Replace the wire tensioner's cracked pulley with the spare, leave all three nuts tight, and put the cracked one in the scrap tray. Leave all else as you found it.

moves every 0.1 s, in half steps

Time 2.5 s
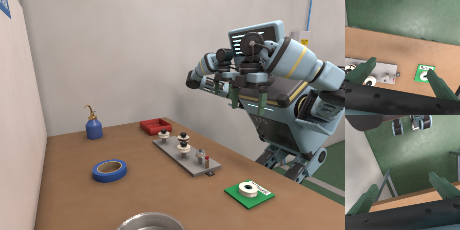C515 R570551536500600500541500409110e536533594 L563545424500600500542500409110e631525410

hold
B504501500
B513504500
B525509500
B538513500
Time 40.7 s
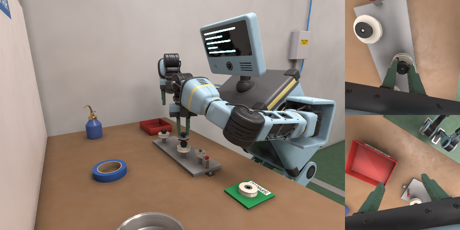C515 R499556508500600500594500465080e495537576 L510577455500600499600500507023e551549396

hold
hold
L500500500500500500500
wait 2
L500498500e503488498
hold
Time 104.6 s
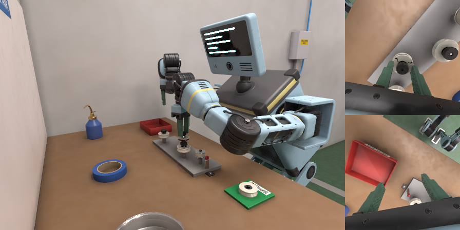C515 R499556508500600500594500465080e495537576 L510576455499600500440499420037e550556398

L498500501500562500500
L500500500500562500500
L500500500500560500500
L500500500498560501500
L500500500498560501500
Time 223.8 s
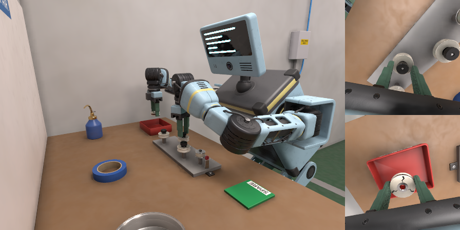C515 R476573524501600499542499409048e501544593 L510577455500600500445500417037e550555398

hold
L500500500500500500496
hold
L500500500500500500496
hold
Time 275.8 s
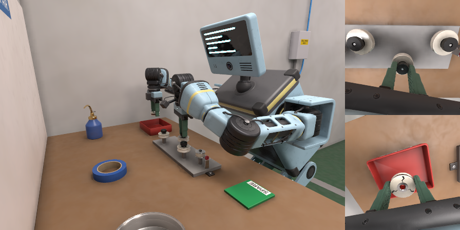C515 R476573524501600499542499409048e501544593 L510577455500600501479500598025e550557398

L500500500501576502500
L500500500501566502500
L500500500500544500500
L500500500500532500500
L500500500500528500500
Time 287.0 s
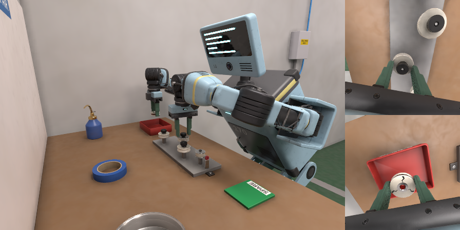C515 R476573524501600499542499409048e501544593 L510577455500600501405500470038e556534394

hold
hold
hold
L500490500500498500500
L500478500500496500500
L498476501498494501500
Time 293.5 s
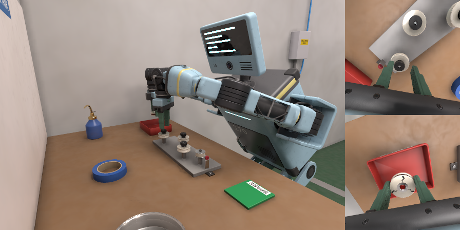C515 R476573524501600499542499409048e501543593 L491571464500600500457500410038e549530415

L518496466e516490463
L520498465
L523500463
L524502460
L521500459
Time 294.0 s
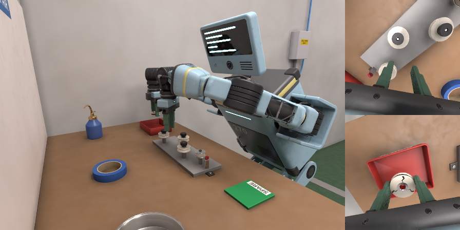C515 R476573524501600499542499409048e501543593 L496570454500600500457500410038e553529404

L521498459
L523500458
L523500458
L521498457e526496463
L521498459
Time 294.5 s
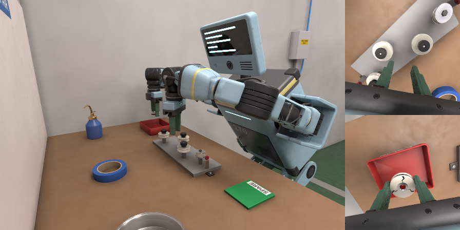C515 R476573524501600499542499409048e501543593 L502570443500600500457500410038e559529393

L522500461
L521502464
L519502468
L520508469
L519514471
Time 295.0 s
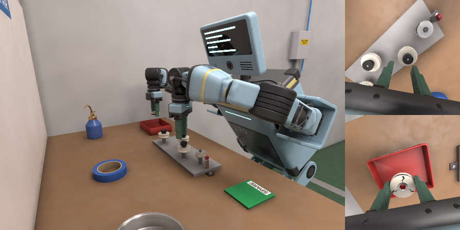C515 R476572524501600499542499409048e501543593 L507571434500600500457500410038e566530384

L511518481
L503522491e508504490
L501524497
L499520498
L499514498
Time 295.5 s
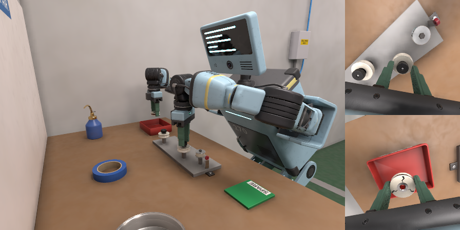C515 R476573524501600499542499409048e501543593 L509577430500600500457500410038e568533381

hold
hold
L498500501500500500493
L498500501500500500462
hold
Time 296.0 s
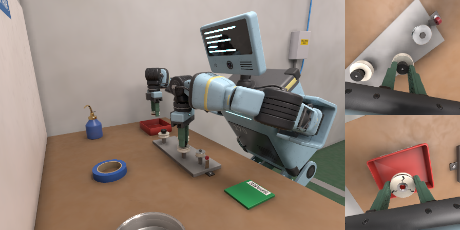C515 R476573524501600499542499409048e501543593 L509577430500600500457500410024e567533381

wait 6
L500500500500502500500
L500500500500506500500
L500500500500510500500
L502500499500512500500
L500500500500496500500
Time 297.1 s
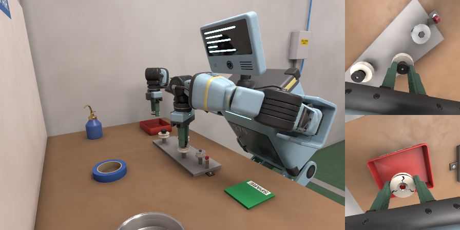C515 R476573524501600499542499409048e501543593 L509577430500600500453500412024e567533381

hold
hold
hold
hold
L500500500500498500518
hold
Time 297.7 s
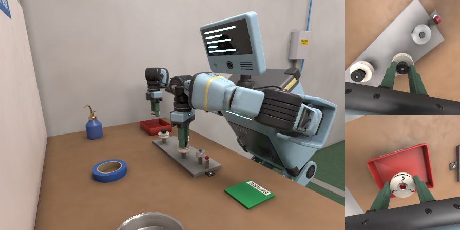C515 R476573524501600499542499409048e501543593 L509577430500600500456500410033e567533381

hold
hold
hold
hold
R500502500 L500488500500502500500
R500506500 L500478500
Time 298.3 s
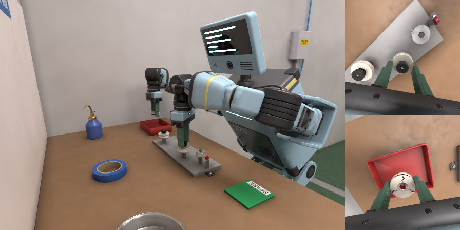C515 R476573524501600499542499409048e501543593 L509576430500600500456500410042e567533381

R498508501 L503470501
R498510501 L504466499501498502500
R500510500 L512464492501494502500
R502512499 L522464485500488500506
R501514497 L531466482500482500500
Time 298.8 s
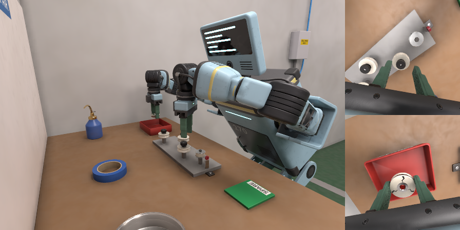C515 R476576524500600499542499409048e501544593 L513566428499600501462500408048e570529380

R500514500 L534470479500478500509e534478482
R500514500 L538474477500478500500
R500514500 L538478477499480498508
R499516498 L539480476499480498500
R499516498 L541482475500478500507
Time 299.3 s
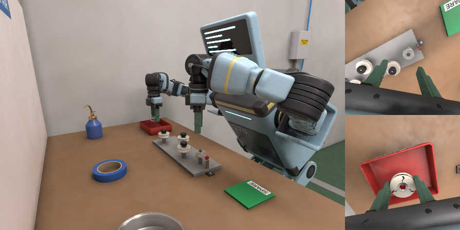C515 R475580524501600499542499409048e501546594 L522560422499600500479500402063e579525374

R500516500 L542484476500478500500
R500516500 L542486476500480500508
R498516501 L545488477500480500500
R498514501 L548490478502480499507
R500514500501502502500 L548492478501482497500e545496481
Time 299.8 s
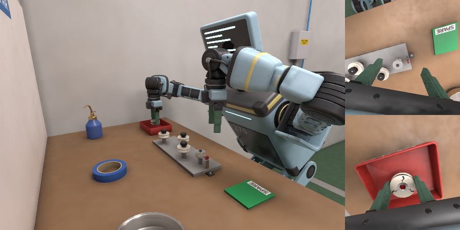C515 R475585524500600499542499409048e501548595 L535556415499600500501500400085e591525368

R500514500 L545494477499484498508
R500512500 L541496479500484500500
R500508500 L538496481500484500507
R499508498 L533498485500488500500
R497506499 L528500488500490500500
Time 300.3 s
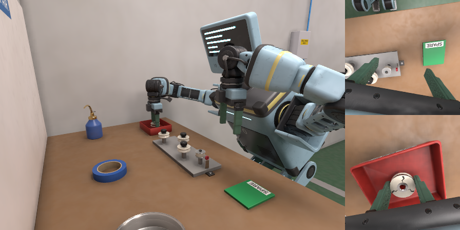C515 R475588524500600500541500409048e501549595 L545555410499600500514500401100e602525363

R498504501 L517500493
hold
R500500500
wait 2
R500502500
R500504500
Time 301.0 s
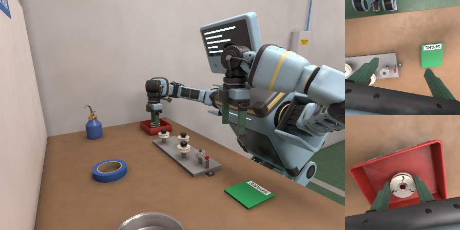C515 R475588524500600500541500409048e501550595 L547555409499600500516500401100e604526363

R500506500
R500506500
R502506499
R502506499
R500508500
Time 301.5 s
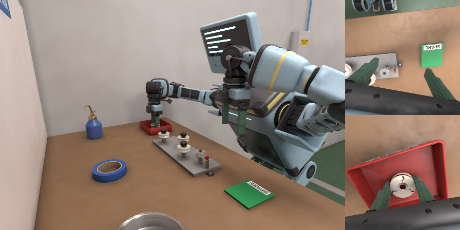C515 R475590524500600500541500409048e501550595 L547555409499600500516500401100e604526363

R500508500
R500506500e501494502
R499504498
R499504498
R500508500
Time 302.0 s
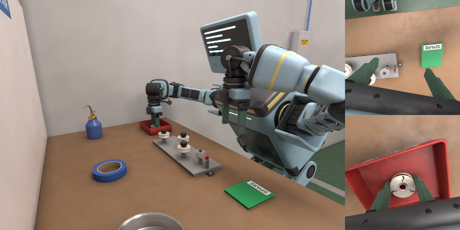C515 R475592523500600500541500409048e501550595 L547555409499600500516500401100e604526363

R500508500
R500506500
R500500500
hold
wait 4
R501500502500500500516
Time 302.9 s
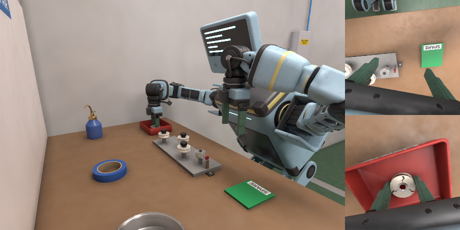C515 R475593523500600500541500409049e501550595 L547555409499600500516500401100e604526363

hold
hold
hold
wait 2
R500488500
R500474500
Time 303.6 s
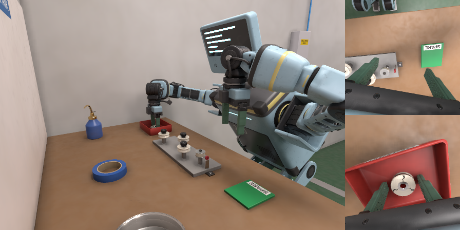C515 R475592524500600500541500409064e501550595 L547555409499600500516500401100e604526363

R500466500
R500462500
R500456500
R504452499
R513450501
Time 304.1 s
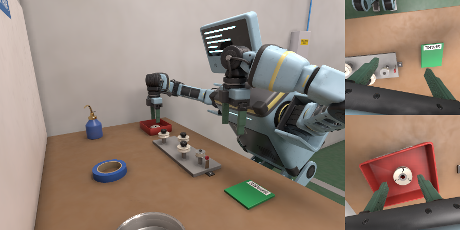C515 R476579524500600500541500409064e501546594 L547555409499600500516500401100e604526363

R520448501500500500503
R526450502
R530456502502500499510e504476499
R534462504
R538464503499500498516
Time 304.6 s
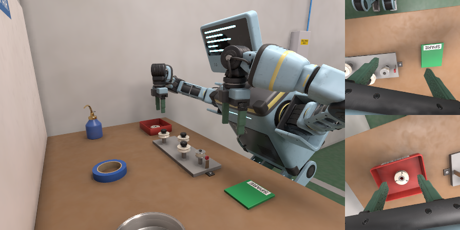C515 R484567524500600500541500409064e502541594 L547555409499600500516500401100e604525363

R541470504
R544472504500500500517
R545476506
R546482508502500499507
R546486508
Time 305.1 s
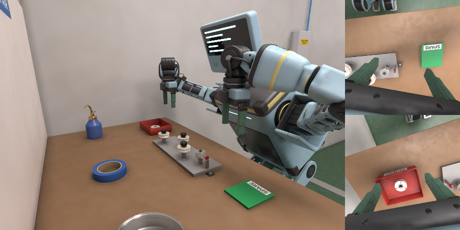C515 R496560526500600500541500409094e504538595 L547555409499600500516500401100e604525363

R543488507500500500506e512488511
R538492506
R532494505
R518496502
hold
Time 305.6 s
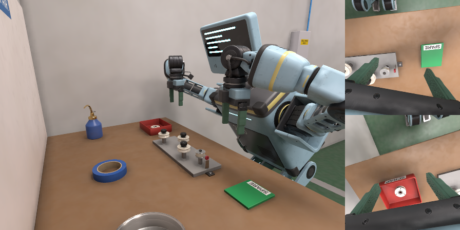C515 R504558527500600500541500409100e506536597 L547555409499600500516500401100e604526363

hold
hold
hold
hold
hold
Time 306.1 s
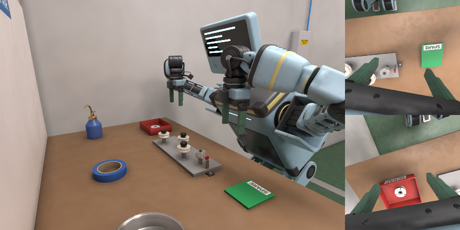C515 R504558527500600500541500409100e506536597 L547555409499600500516500401100e604526363

hold
hold
hold
hold
hold
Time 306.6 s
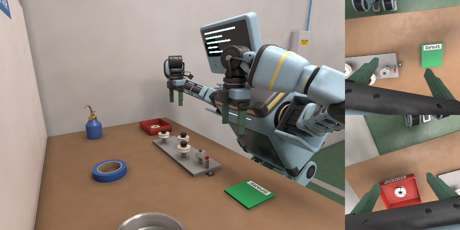C515 R504558527500600500541500409100e506536597 L547555409499600500516500401100e604526363

done
